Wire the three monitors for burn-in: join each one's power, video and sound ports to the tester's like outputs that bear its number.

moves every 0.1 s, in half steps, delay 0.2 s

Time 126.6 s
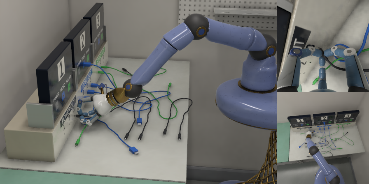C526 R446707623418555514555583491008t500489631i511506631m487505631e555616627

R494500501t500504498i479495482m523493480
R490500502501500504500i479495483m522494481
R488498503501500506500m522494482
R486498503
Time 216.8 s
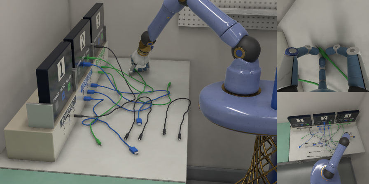C526 R500716766475585547540553425022t500480632i517507632m483507632e555603698

Rt500505500i496500501m504500501
hold
Rt500504501i495500501m505500501
R499510502t500499500i495500500m505500500
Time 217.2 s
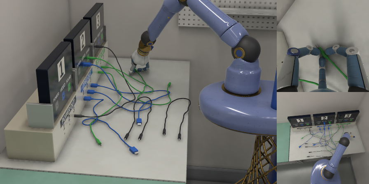C526 R500716766475585546540553425017t500484632i515506632m485506632e555603698

Rt500499500m503500500
Rt500502499i496499497m504499497
R499502502t500504498i496500497
R499494502t500504499m504500498
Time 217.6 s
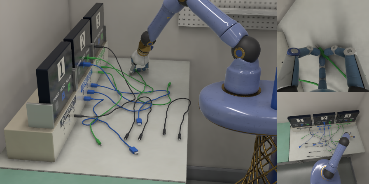C526 R499716766475585547540553425012t500484632i512505633m487505632e555603698

R498484500
R498472500i495498497m505499497
R500466500i494498496m506498497
R502468500t500501499i493497495m507498496
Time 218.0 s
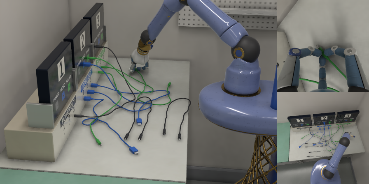C526 R499713766475585547540553425010t500488631i512505632m488505632e557601698

Rt500502499i492497495
R500494500m508497495
R500500500t500502499i490497494m509497494
Rt500502499i490496493
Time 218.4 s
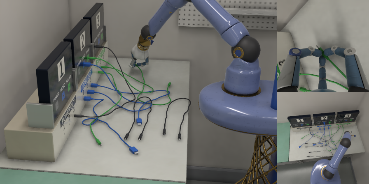C526 R499708766475585547540553425009t500489630i512505632m488505632e559598699

Rt500502499i489496492m510497493
R496496501i488496492m511496493
R486484501t500503499i487496491m512496492
R478476501500496500500i487496490m513496491
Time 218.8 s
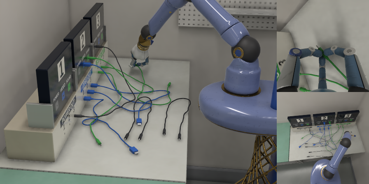C526 R499708766475585547540553425008t500489629i512504632m488505632e560598699

R474478502502488501500i486495489m514496490
R474486504505478505500m515495489
R472494505508470506500t500503499i484495488
R472500505508466506500i484495487m516495488
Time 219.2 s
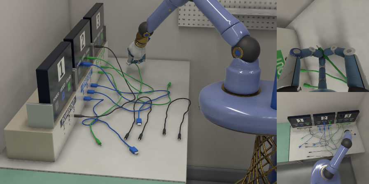C526 R494704766470584546546555430007t500490629i512504632m488505632e562598700

R473504507508464506500t500504499i483494486m517495487
R473506507506464509500i482494486
R473506507506464509500i482494485m518494486
R473506507506464509500t500504499i481493484m519494485
